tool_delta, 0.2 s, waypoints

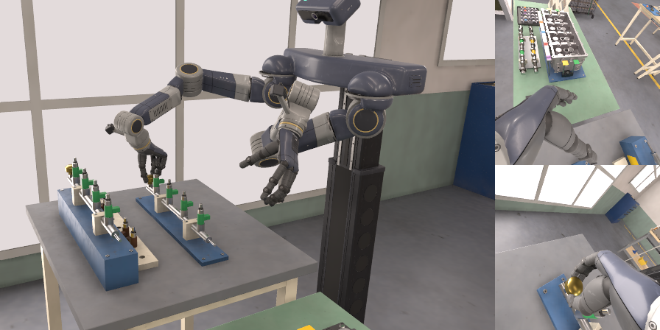R -300 554 1551, 0 100 1, 46 -1 89, 29, tips 14 24 124, 24 68 126, 6 68 126, -10 43 56, -22 42 51. L 34 375 1057, -73 68 -9, -44 -36 82, 96, tips 15 12 123, 21 -106 124, 4 -106 125, -13 -107 122, -28 -104 102. Base. Camera 647, 1 31 95, 100 -4 0

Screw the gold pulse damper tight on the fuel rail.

R502500500501499484503t500498500i500502500m500502500r500499500l500500500 L500500500 B500500500
